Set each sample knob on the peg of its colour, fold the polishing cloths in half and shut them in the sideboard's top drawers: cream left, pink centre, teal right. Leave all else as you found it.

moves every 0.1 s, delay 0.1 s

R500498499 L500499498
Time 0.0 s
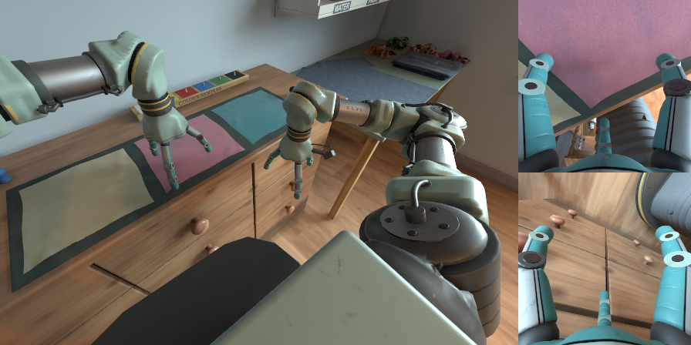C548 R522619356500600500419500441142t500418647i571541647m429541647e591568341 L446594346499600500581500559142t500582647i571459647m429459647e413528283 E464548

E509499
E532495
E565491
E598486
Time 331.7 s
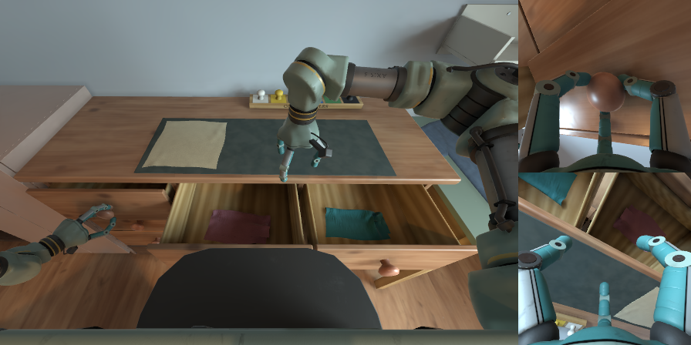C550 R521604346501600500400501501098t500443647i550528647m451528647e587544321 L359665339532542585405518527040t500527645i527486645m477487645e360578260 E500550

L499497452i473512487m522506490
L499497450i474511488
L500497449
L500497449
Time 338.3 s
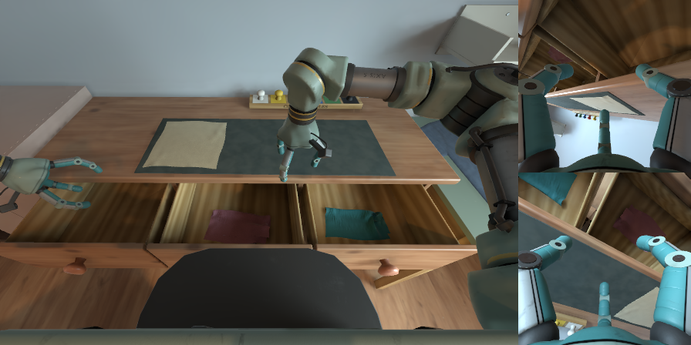C550 R521604346501600500400501501098t500443647i550528647m451528647e587544322 L377618337547584525412543521096t500556646i548472646m451472646e353559250 E500550

L558487521491495515500t500501500i501499500m499500500
L558487520491495515500
L558487520491495515500
L559487520490495515500
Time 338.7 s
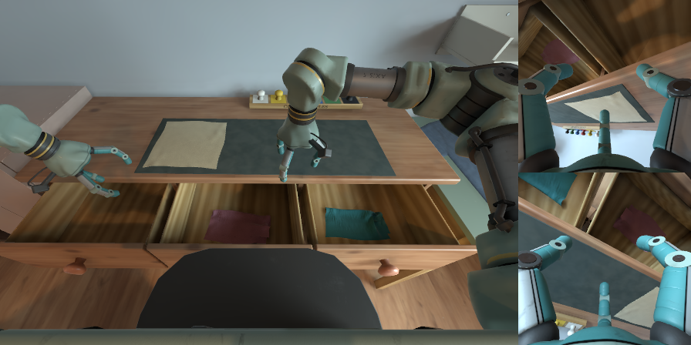C550 R521604346501600500400501501098t500443647i550528647m451528647e587544321 L395615343532593518405530512097t500557646i549471646m451472646e357564262 E500550

L559487521490496515500t500501500i501500500
L560487522490496515500
L559488521491496515500
L555488519492496514500
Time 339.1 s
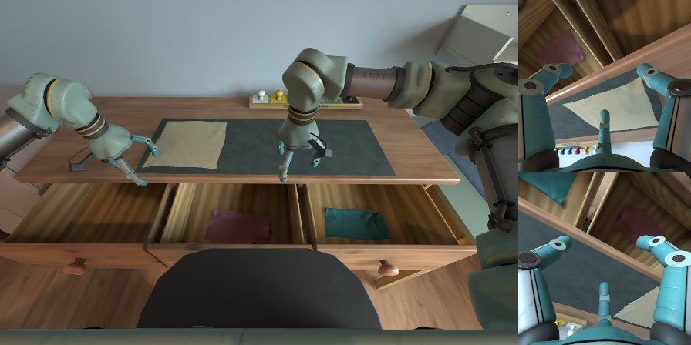C550 R521604346501600500400501501098t500443647i550528647m451528647e587544321 L413611350515598508401515505098t500557646i550471646m451472646e366567283 E500550

L548489515493497512500
L536490511495498509500
L525493507496498506500
L514496503498499504500
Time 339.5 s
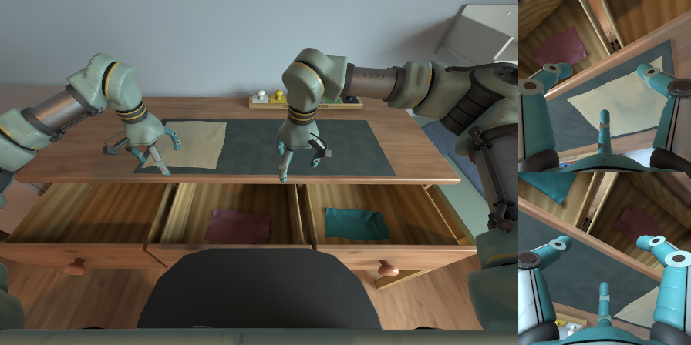C550 R521604346501600500400501501098t500443647i550528647m451528647e587544321 L427608355502600501400502501098t500558646i550472646m451472646e379563301 E500550

hold
hold
hold
hold
B500504500
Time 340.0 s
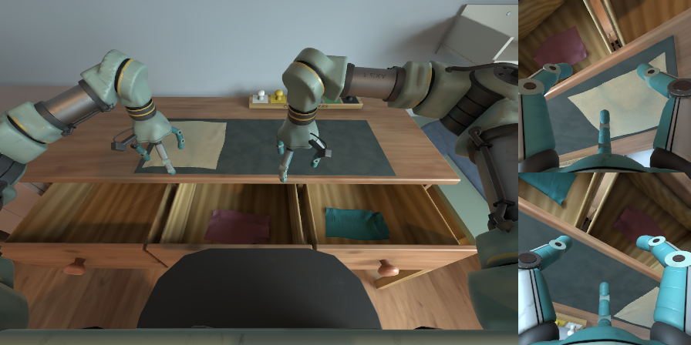C550 R521604346501600500400501501098t500443647i550528647m451528647e587544321 L429608356500600499400500500098t500558646i550472646m451472646e382562304 E500550

B500515500
B500529499
B501542499
B501550500
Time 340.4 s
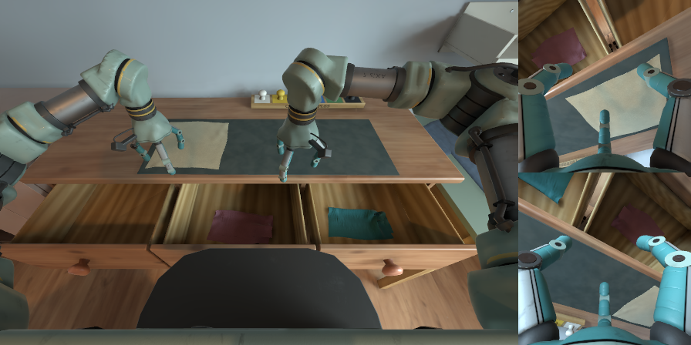C550 R520604346500600500400500501098t500443647i550528647m451528647e584544321 L428608356499600500400499501098t500558646i550472646m451472646e379562304 E500550

B501554500
R500499499500501500500 B501553499
L504497499 B501547499
B500537499
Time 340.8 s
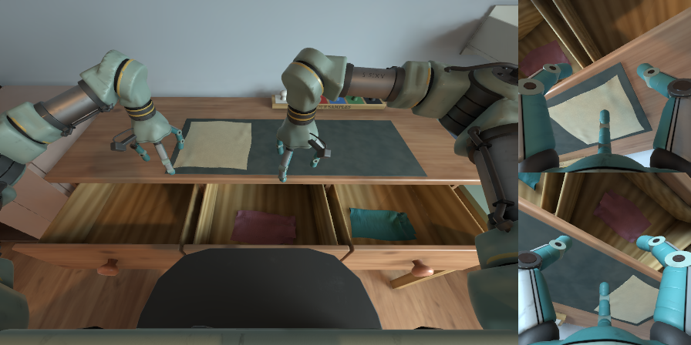C550 R521604346502600500400502501098t500443647i550528647m451528647e588544321 L430609356500600499400500500098t500558646i550472646m451472646e384562304 E500550

B500524499
B501511500
B503511501
B508522500
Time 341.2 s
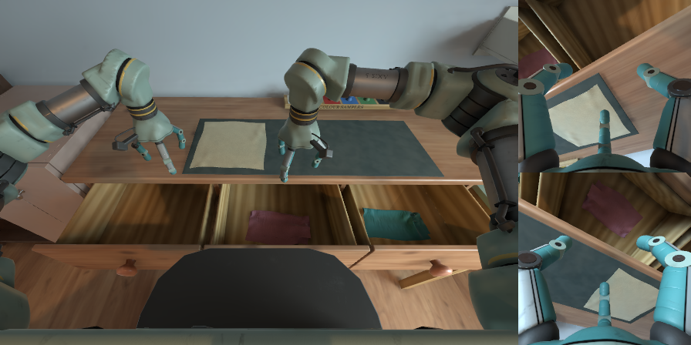C550 R522604346501600500400501502098t500443647i550528647m451528647e590544321 L431608356500600500400500501098t500558646i550472646m451472646e385562305 E500550

B513536499
B516546500
B516549501
B515545501
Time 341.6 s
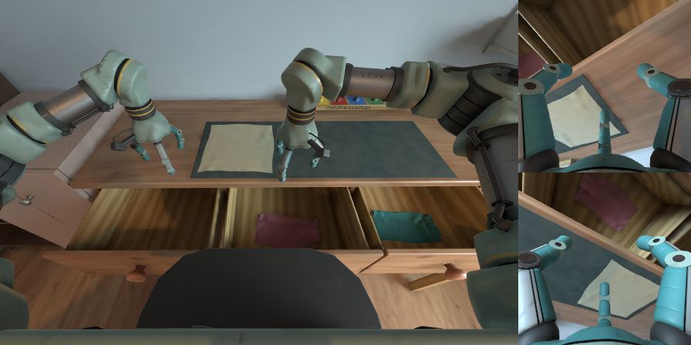C550 R519604347500600500400500501098t500443647i550528647m451528647e583544322 L428608356499600499400499500098t500558646i550472646m451472646e380562305 E500550

B512535500
B507521499
hold
hold
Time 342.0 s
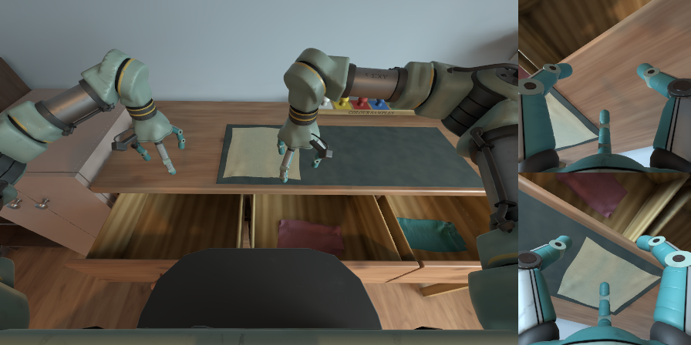C550 R522604346502600500400502502098t500443647i550528647m451528647e591544320 L431609355501600499400501500098t500558646i550472646m451472646e386562304 E500550

hold
hold
hold
hold
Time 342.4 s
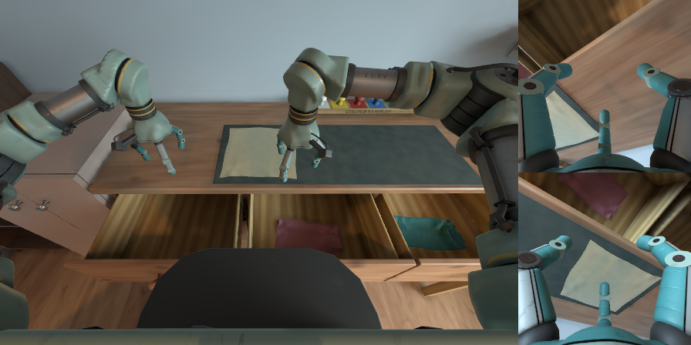C550 R520604346501600500400501502098t500443647i550528647m451528647e586544322 L429608356499600500400499501098t500558646i550472646m451472646e381562305 E500550

hold
hold
hold
hold
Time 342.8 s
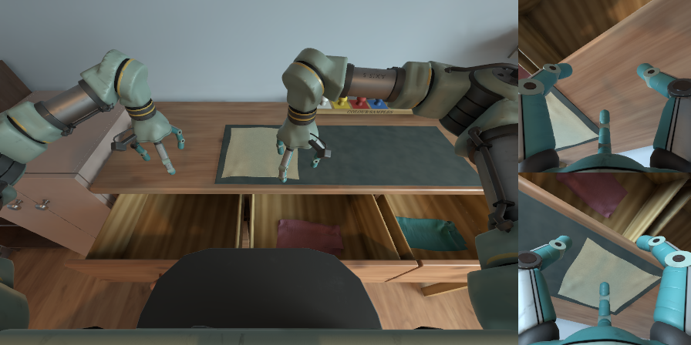C550 R521604346501600500400501502098t500443647i550528647m451528647e587544321 L429608356500600499400500500098t500558646i550472646m451472646e383562304 E500550

hold
hold
R501500503 L504499502
R503500508 L509499506
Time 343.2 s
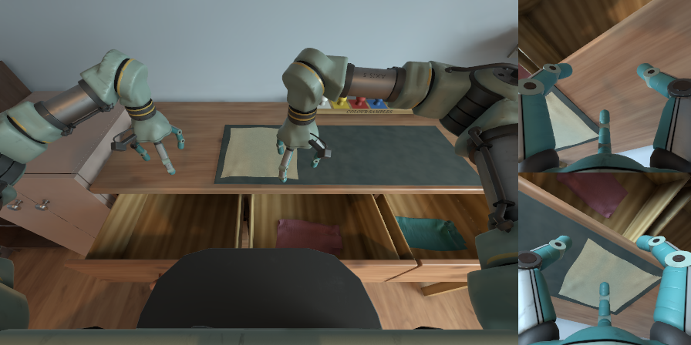C550 R521604346501600500400501502098t500443647i550528647m451528647e587544321 L429608356500600499400500500098t500558646i550472646m451472646e382562304 E500550

R506502517500500499500 L519499513500501501500
R509503527500501498500 L527500521500501502500
R511505536 L537501528500501503500
R512506543500501497500 L542502533500501503500
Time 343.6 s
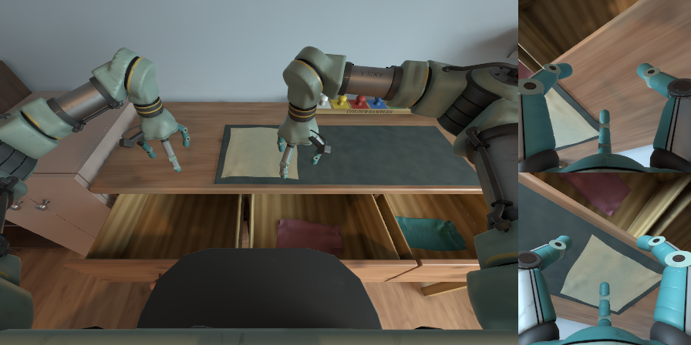C550 R522605351502600500400502502098t500443647i550528647m451528647e586544322 L434608360499600499400499501098t500558646i550472646m451472646e387562309 E500550

R513507546501501497500 L546502535501501503500
R513507548501501497500 L547502536501502504500e559490532
R513508547501501497500 L547502537e563490530
R513509546501501497500 L546504537501502504500e567491526
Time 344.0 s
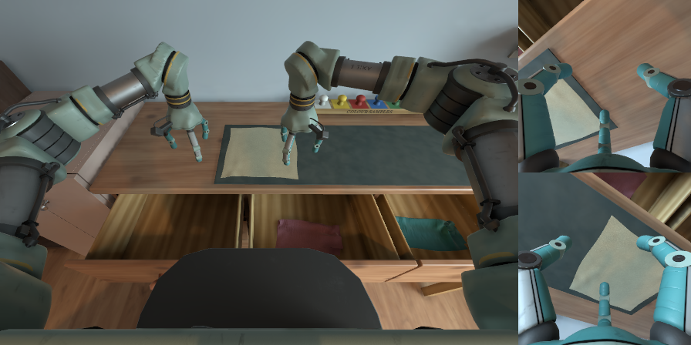C550 R526607365505600500400505503098t500443647i550528647m451528647e580544323 L447610371496600499400496502098t500558646i550472646m451472646e403560318 E500550

R512515544501501497500 L545509537501501503500
R510519541501501497500 L543515535
R507526533 L536522529
R504527525 L528527523
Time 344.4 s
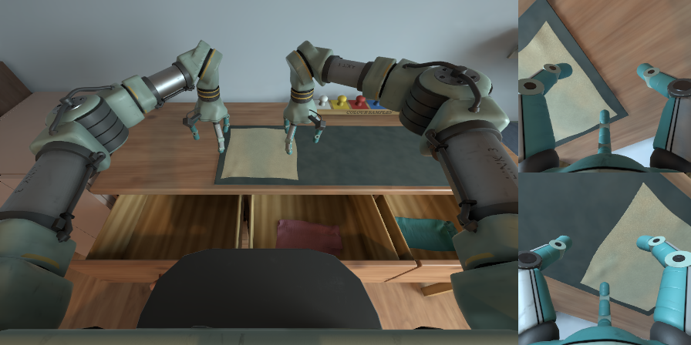C550 R529613380508600499400508504098t500443647i550528647m451528647e571547326 L462613383492600499400492504098t500558646i550472646m451472646e424558326 E500550

R502523516 L519524515
R500516510 L512518509501500501500
L506509503
R500503501 L502504500
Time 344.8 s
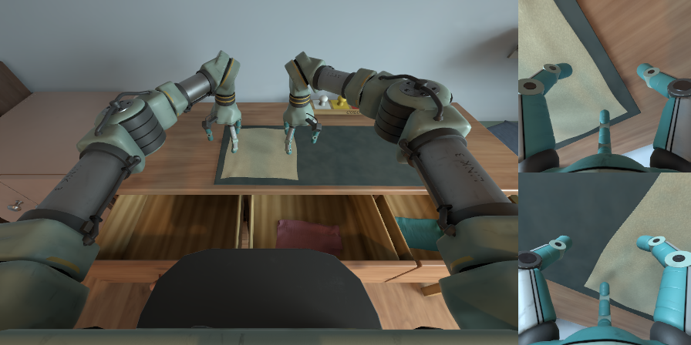C550 R530621387509600499400509504098t500443647i550528647m451528647e563552327 L470621390492600499400492504098t500558646i550472646m451472646e439561327 E500550

hold
hold
hold
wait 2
R499498497
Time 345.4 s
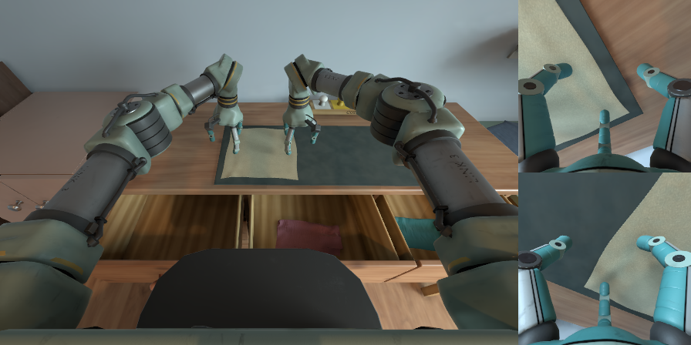C550 R530622389509600500401509504098t500443647i550528647m451528647e562553327 L470622390491600500400491504098t500558646i550472646m451472646e441562328 E500550

R499498496
hold
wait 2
R500499498 L499499497
R501503498 L499503497
